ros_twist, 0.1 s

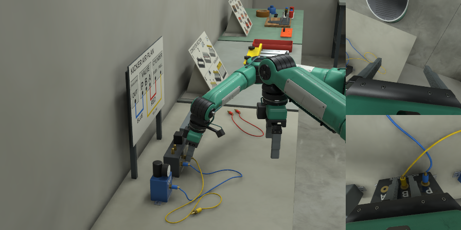R 695 -172 51, 24 -4 -97, 18 98 0, 27. L 455 298 345, 0 0 -100, 0 100 0, 110. Base. Camera 632 1483 936, 7 -92 -39, -100 -7 -2

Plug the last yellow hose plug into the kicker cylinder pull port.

right_twist: {linear: {x: -0.037, y: 0.019, z: 0.080}, angular: {x: 0.00, y: 0.01, z: 0.09}}
right_gripper: {position: 0.027}
left_twist: {linear: {x: 0.000, y: 0.000, z: 0.000}, angular: {x: 0.00, y: 0.00, z: 0.00}}
left_gripper: {position: 0.110}
cmd_vel: {linear: {x: 0.000, y: 0.000}, angular: {z: 0.00}}
